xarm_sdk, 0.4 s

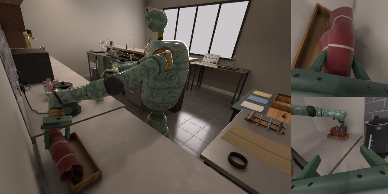R 424 -95 223, 11 97 -21, 99 -11 0, 110. L 504 538 106, -20 60 -78, 71 64 31, 65. Base. Camera 158 991 557, -4 -91 -41, -100 2 6
right.set_servo_cartesian([424.3, -94.7, 222.6, 178.8, -77.8, 84.6])
right.set_gripper_position(847)
left.set_servo_cartesian([504.1, 538.4, 105.9, 158.5, -33.4, 144.1])
left.set_gripper_position(501)
base.move(0.0, 0.0, 0.0)

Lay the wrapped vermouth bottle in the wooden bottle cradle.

right.set_servo_cartesian([423.7, -95.3, 222.8, 178.6, -77.9, 84.7])
left.set_servo_cartesian([490.9, 526.5, 80.1, 161.8, -34.1, 141.9])
left.set_gripper_position(425)
base.move(0.1, 0.0, 0.0)
